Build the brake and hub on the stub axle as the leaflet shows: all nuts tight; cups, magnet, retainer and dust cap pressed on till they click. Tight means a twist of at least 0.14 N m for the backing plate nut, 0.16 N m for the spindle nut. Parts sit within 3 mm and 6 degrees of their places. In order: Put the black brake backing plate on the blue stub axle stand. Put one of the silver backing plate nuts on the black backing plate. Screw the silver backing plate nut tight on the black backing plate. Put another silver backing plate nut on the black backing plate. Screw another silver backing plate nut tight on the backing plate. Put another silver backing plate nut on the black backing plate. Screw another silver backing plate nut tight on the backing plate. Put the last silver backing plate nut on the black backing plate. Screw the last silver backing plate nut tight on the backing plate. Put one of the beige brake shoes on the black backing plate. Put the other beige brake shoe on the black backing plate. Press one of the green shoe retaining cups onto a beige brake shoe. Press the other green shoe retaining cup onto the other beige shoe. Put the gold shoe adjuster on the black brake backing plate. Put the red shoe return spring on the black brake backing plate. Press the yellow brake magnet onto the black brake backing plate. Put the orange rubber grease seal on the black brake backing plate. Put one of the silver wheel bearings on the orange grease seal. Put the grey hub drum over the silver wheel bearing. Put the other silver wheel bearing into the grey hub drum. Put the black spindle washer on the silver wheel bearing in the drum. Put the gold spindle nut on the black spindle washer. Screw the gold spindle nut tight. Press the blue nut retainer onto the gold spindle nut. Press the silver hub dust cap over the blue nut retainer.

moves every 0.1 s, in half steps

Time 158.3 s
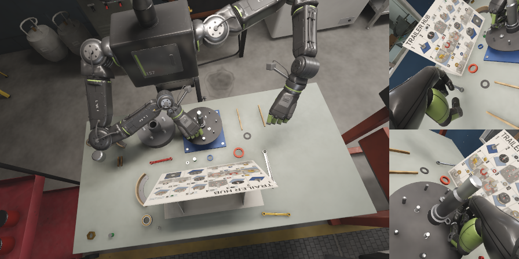C565 R474704341503600503564500423000t516538605i520557606m507543570r490540562l479539556e388672326 L555681344500600500554500584008t518470606i518437608m507457574r490460566l478461560e574611434

R498498502500560502500t501502499i500498499m500500501r500500501l500500501
R500500502498514502500t502499500i501501500
R500500502498460500500t501497500i500504500
R498498500498420500500t501496501i500504500e429452469
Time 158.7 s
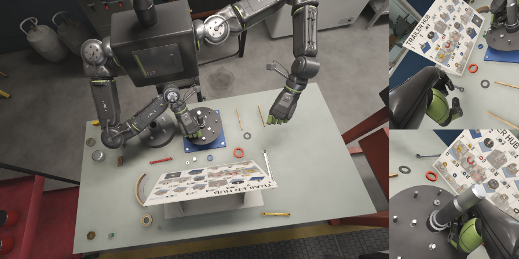C565 R475704342503600502553500415000t517536605i519558606m507543570r490540563l479539557e392674328 L555681344500600500554500584008t518470606i518437608m507457574r490460566l478461560e574611434

R496498499498402500500t500497500
R498498500498398500500t500498500i500502500m500500501r500500501l500500501
R498498502498398500500t499497501i499502501m500500502r500500502
R498498502498406498500t499497502i499501502m500500504r500500503l500500503
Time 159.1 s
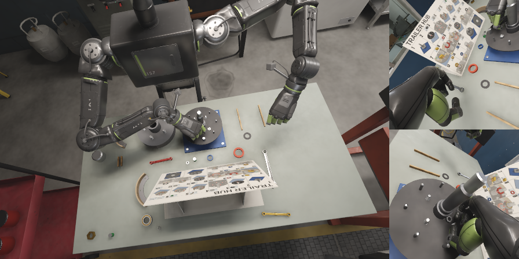C565 R474705342499600502596501473003t518534605i519561606m507543571r490540564l479539557e378660321 L555681344500600500554500584008t518470606i518437608m507457574r490460566l478461560e574611434

R500496500501442496500t500504500i499497500m500500502r500500501l500500501
R498498502502482498500t501512495i501490495m500500498r500501498l500500499
R498498504502532500500t500503499i500497499m499500500r499500500l500500501
R498498502502576500500t501507497i501494498m500500499r500500499l500500499
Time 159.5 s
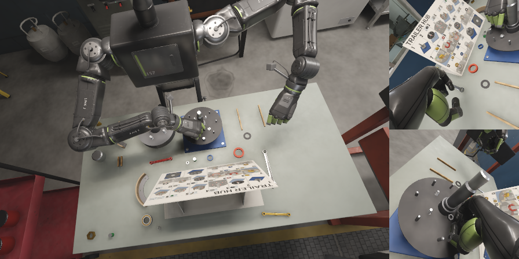C565 R474705341499600503599501488000t518537605i519557605m506543572r490541564l479539558e377657320 L555681344500600500554500584008t518470606i518437608m507457574r490460566l478461560e574611434

R498496502502598498500t501505498i501496499m500500497r500500497l501500498e539564523
R498496502500604498500t501506497i501495498r500500497
R500498502500604500500t501504498i501496498m500500497r500500497l501501498
R500498502502600500500t501503499i500497499m500500498l500500498e595558532
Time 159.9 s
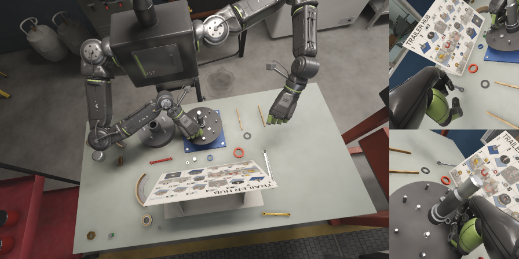C565 R474704341502600502566500424000t517538605i519557606m507543569r490540562l479540556e388671326 L555681344500600500554500584008t518470606i518437608m507457574r490460566l478461560e574611434

R498498502500564500500t501501500i500499500m500500501r500501500l500499500
R498498502498518502500t500499500i500501500r500500501l500499501
R498498500498466502500t500497501i500503500
R498498500498424500500t500496500i500505500
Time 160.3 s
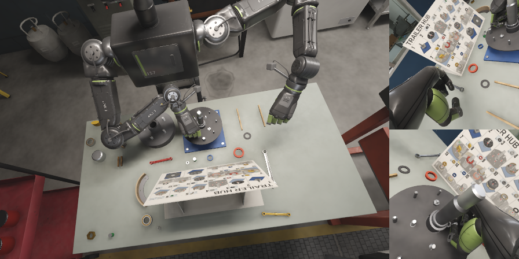C565 R474704342503600501552500415000t517536605i519558606m507543570r490540562l479539556e393674327 L555681344500600500554500584008t518470606i518437608m507457574r490460566l478461560e574611434

R498498500498404500500e419438467
R498498502498398500500m500500501r500500501l500500501
R498498502498398500500t500498501i499501501m500500502r500500502
R496500501500404500500t499499502i499498502m500500504r500500504l500500503
